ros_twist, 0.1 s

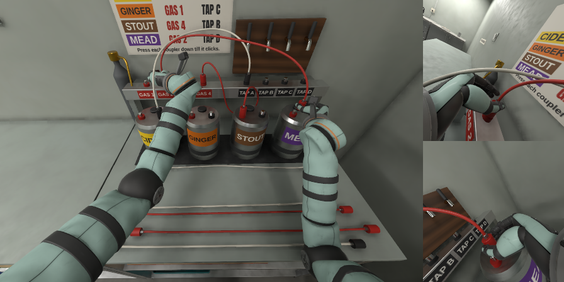R 668 -320 243, 94 26 -23, 25 -97 -4, 16, tips 14 23 104, 18 51 106, 4 53 105. L 802 165 302, 98 7 -20, 7 -100 0, 19, tips 14 -28 105, 18 -55 106, 3 -62 105. Base. Head 0 32. Camera 216 -20 533, 70 1 -71, 0 -100 -2

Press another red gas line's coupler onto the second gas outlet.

right_twist: {linear: {x: 0.000, y: 0.000, z: 0.000}, angular: {x: 0.00, y: 0.00, z: 0.00}}
right_gripper: {position: 0.001}
right_thumb: {thumb_x: 0.000, thumb_y: 0.000, thumb_z: 0.000}
right_index: {index_x: 0.000, index_y: 0.000, index_z: 0.000}
right_middle: {middle_x: 0.000, middle_y: 0.000, middle_z: 0.000}
left_twist: {linear: {x: 0.000, y: 0.000, z: 0.000}, angular: {x: 0.00, y: 0.00, z: 0.00}}
left_gripper: {position: 0.014}
left_thumb: {thumb_x: 0.000, thumb_y: 0.000, thumb_z: 0.000}
left_index: {index_x: 0.006, index_y: 0.023, index_z: -0.002}
left_middle: {middle_x: 0.000, middle_y: 0.000, middle_z: 0.000}
cmd_vel: {linear: {x: 0.000, y: 0.000}, angular: {z: 0.00}}
head: {pan: 0.00, tilt: 0.00}
